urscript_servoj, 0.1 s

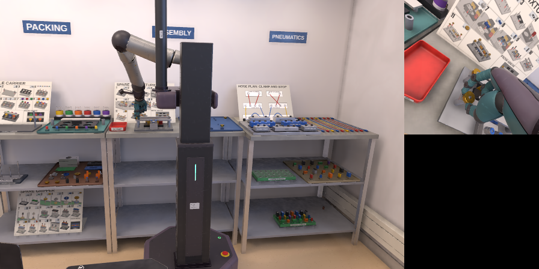R joints -91 71 -51 112 111 14 -35, 421 290 82, -1 0 -100, 100 -3 -1, 2, tips 11 34 123, 32 59 124, 7 45 63, -10 43 56, -22 42 51. Torso joints 837. Base. Camera -1489 186 472, 96 -15 -25, -15 -99 3
servoj([-1.5848, 1.2425, -0.8971, 1.9536, 1.9372, 0.2387, -0.6097])
rq_move(248)
set_thumb([0.011, 0.034, 0.123])
set_index([0.032, 0.059, 0.124])
set_middle([0.007, 0.045, 0.063])
set_ring([-0.010, 0.043, 0.056])
set_little([-0.022, 0.042, 0.051])
set_torso([0.837])
set_base([0.000, 0.000, 0.0000])

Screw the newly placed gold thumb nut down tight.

servoj([-1.3015, 1.0129, -0.5179, 1.9149, 1.8125, -0.1662, -0.6133])
rq_move(255)
set_thumb([0.017, 0.057, 0.113])
set_index([0.019, 0.041, 0.116])
set_little([-0.022, 0.042, 0.050])
set_base([0.000, 0.000, 0.0019])
